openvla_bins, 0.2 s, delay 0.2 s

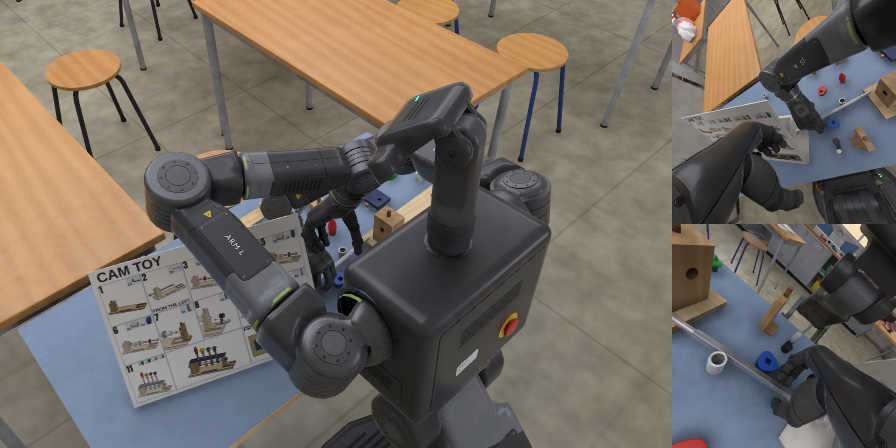R -41 131 1434, 2 69 73, 74 48 -47, 23, tips 15 28 124, 24 66 125, 6 66 125, -10 40 66, -22 39 60. L 8 42 1180, 22 83 51, 80 15 -58, 66, tips 15 -6 125, 21 -87 126, 4 -87 125, -12 -88 122, -27 -87 110. Base. Camera 1878, 0 -70 -72

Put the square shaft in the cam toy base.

128 128 128 128 128 128 61 128 128 128 128 128 128 128 128 128 128 128 128 128 128 128 128 128 128 128 128 128 175 128 128 128 128 128 128 128 128 128 128 128 128 128 128 128 128 128 128
